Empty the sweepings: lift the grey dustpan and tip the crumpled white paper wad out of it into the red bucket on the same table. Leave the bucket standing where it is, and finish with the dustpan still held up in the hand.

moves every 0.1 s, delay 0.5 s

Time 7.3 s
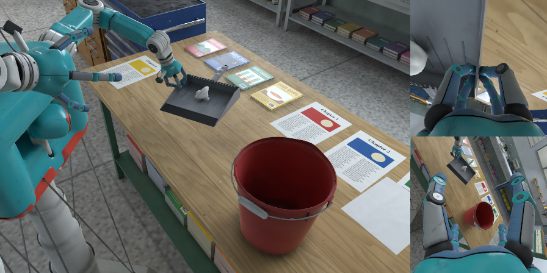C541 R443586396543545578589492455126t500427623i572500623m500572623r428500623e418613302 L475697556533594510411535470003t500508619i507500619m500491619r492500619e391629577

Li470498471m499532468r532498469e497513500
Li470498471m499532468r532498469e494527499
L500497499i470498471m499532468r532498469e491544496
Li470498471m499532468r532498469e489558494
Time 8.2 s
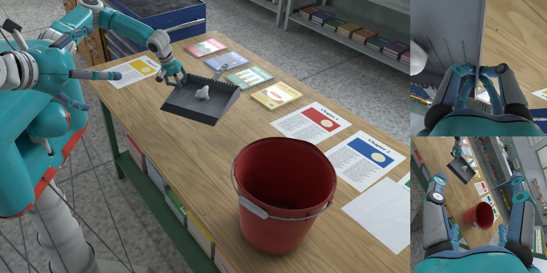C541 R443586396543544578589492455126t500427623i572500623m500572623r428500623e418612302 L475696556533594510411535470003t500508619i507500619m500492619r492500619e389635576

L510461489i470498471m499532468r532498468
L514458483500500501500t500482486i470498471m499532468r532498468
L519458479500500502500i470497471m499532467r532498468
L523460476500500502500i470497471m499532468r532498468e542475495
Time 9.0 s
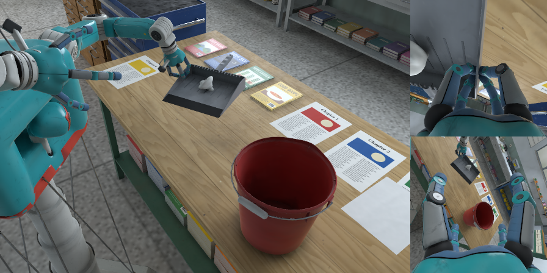C541 R443586396543544578589492455126t500427623i572500623m500572623r428500623e418612302 L479681551532594510411533470003t500508619i507500619m500491619r492500619e397642575

L530477467499501499500i470497471m499532467r532497468e547506476
L533477463i470497471m499532468r532497468e547495473
L534480461i470497471m499532467r532497468e544490471
L534483461i470497471m499532468r532497468e542489468
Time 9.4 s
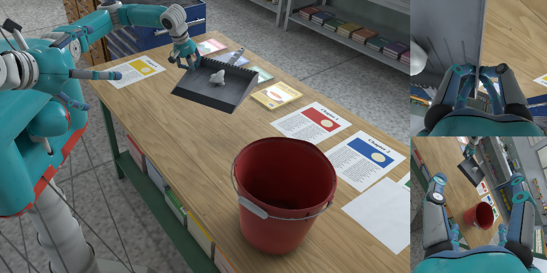C541 R443586396543544578589492455126t500427623i572500623m500572623r428500623e417612302 L489667540527595512409530470003t500508619i507500619m500492619r492500619e414629572

L534486461i470497471m499532467r532497467e539490466
L534489461i470497471m499533466r532497467e536489464
L535491461500501498500t500483487i470497471m499532467r532497467e533490462
L535493460i470497471m499532467r532497467e531494458
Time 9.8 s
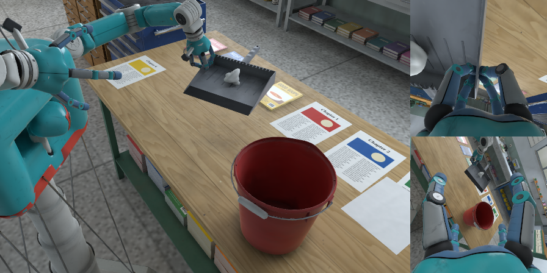C541 R443585396543545578589492455126t500427623i572500623m500572623r428500623e417612302 L502658527526596512409529470003t500508619i507500619m500491619r492500619e434630562

L534497460i470497471m499533466r532497467
L534498461499500498500i470497471m499532468r532497467
L531499464t500483488i470497471m499532468r532497467
L528499467i470497471m499532467r532497467
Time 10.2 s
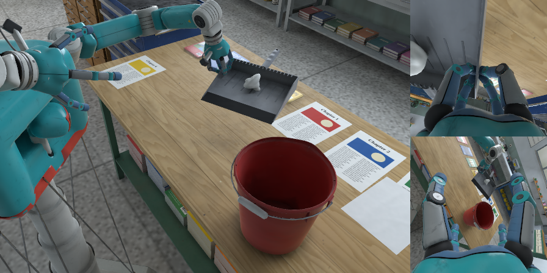C541 R443586396543545578589492455126t500427623i572500623m500572623r428500623e417612302 L517654510526596511409528470003t500508619i507500619m500491619r492500619e451626548

L524497472501500497500i470497471m499532467r532497467
L519494475504499495500i470497471m499532467r532497467
L514490479507499493500i470497471m499532467r532497467
L509487481509499493500i470497471m499532467r532497467
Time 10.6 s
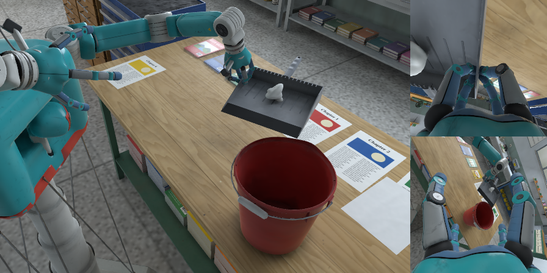C541 R444586396543545578589492455126t500427623i572500623m500572623r428500623e417612302 L533653494526596512409529471003t500508619i507500619m500492619r492500619e463623528

L502482485512498491500i470497471m499532467r532497467
L496478489515498490500i470497471m499532467r532497466
L492476490516498489500i470497471m499532467r532497466
L491477488515497489500i470497471m499532467r532497466
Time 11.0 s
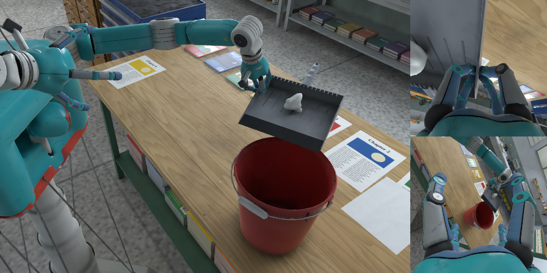C541 R444585396543545578589492455126t500427623i572500623m500572623r428500623e417612302 L544653481529595515410532471003t500508619i507500619m500492619r492500619e469620510

L491479486515497489500t499484488i470496471m499532467r532497466
L491480485516497490500i471496471m499532467r532497466e498485481
L490481485516497490500i471496472m499532467r532497467e497481479
L489482485516497490500i471496472m499532467r532497467e496481477
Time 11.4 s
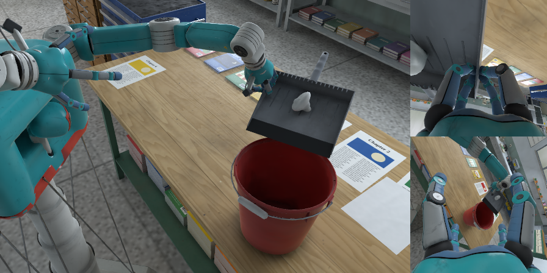C541 R444585396543545578589492455126t500427623i572500623m500572623r428500623e417612302 L546647475538587533415546476003t500508619i507500619m500492619r492500619e470616500

L488484483516497490500t500479482m500531470r531500470e495484473
L488485483516497491500e493486472
L489487484514497491500e493490473
L490490485512497492500e492493474
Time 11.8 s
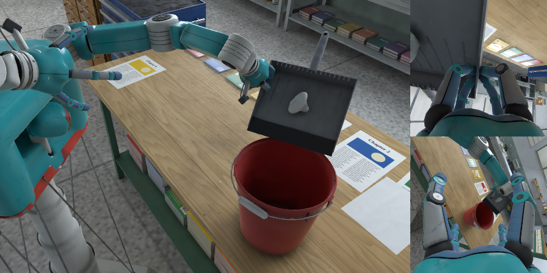C541 R444585396543545578589492455126t500427623i572500623m500572623r428500623e417612302 L543638470547570553423562486003t500508619i507500619m500491619r492500619e469611493

L491492488509498493500e494496478
L493494491507499495500e496499484
L496495495504499497500e497500491
hold
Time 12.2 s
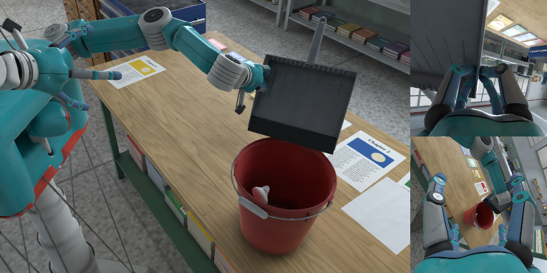C541 R443585396543545578589492455126t500427623i572500623m500572623r428500623e417612302 L539631463552548571432573500003t500508619i507500619m500491619r492500619e467604482

hold
hold
L498498500
L498498501499500499500
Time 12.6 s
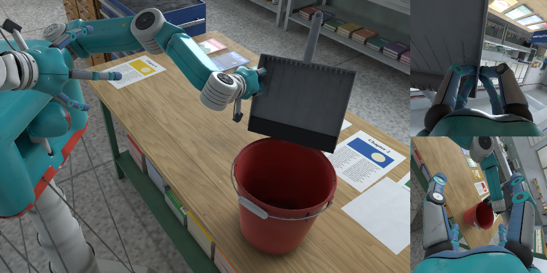C541 R443585395543545578589492455126t500427623i572500623m500572623r428500623e417612302 L536628458553532578438578510003t500508619i507500618m500491619r492500619e464602473

L501499505495501501500
L504501509490502504500
L506502513486502507500
L507502515484502508500
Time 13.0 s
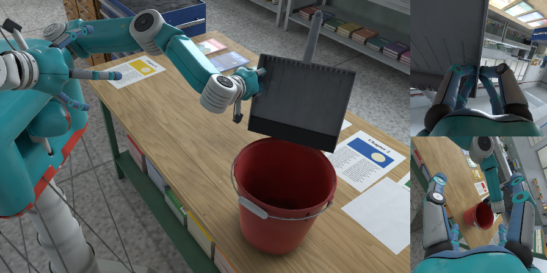C541 R444585396543545578589492455126t500427623i572500623m500572623r428500623e417612302 L536628457553531579439578511003t500508619i507500618m500491619r492500619e464602472

L507502515484503508500
L507502515484503508500
L507502515483503508500
L507502515483503508500
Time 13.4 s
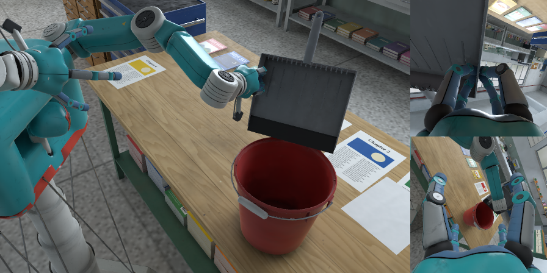C541 R444585395543544578589492455126t500427623i572500623m500572623r428500623e417612302 L537629459553538576436577506003t500508619i507500618m500491619r492500619e465601475

L507502515483503508500
L508502516483503507500
L507502515484503507500
L507502515484502508500
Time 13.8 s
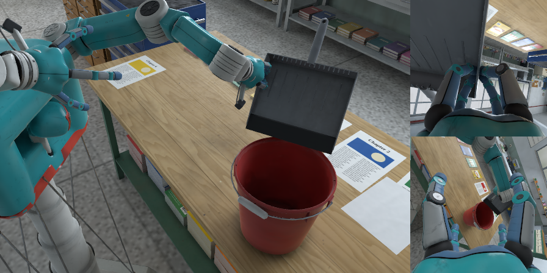C541 R444585396543544578589492455126t500427623i572500623m500572623r428500623e417612302 L540631465549560563427568492003t500508619i507500618m500491619r492500619e466599486

L506501512486502507500
L504500509489502505500
L502499505
hold
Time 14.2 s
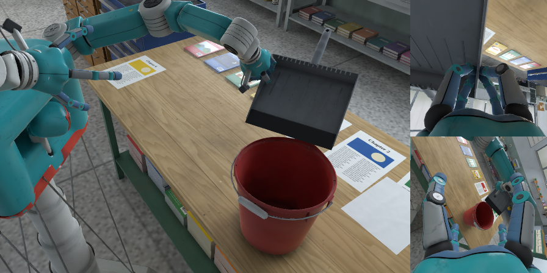C541 R444585396543544578589492455126t500427623i572500623m500572623r428500623e417612302 L544634471543580543418554480003t500508619i507500619m500491619r492500619e467599495

L499498500499500499500
hold
hold
hold
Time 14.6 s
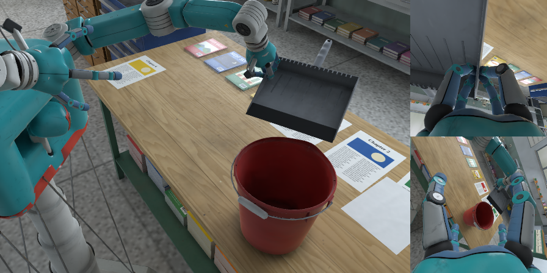C541 R444585396543545578589492455126t500427623i572500623m500572623r428500623e417612302 L546636476534591525412540474003t500508619i507500619m500491619r492500619e467600499

hold
hold
hold
hold
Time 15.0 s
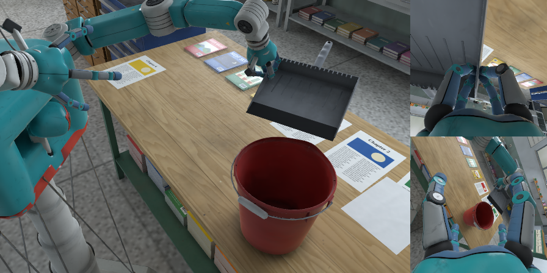C541 R443585396543544578589492455126t500427623i572500623m500572623r428500623e417612302 L547636477534591523412539473003t500508619i507500619m500491619r492500619e467601499

hold
hold
hold
hold
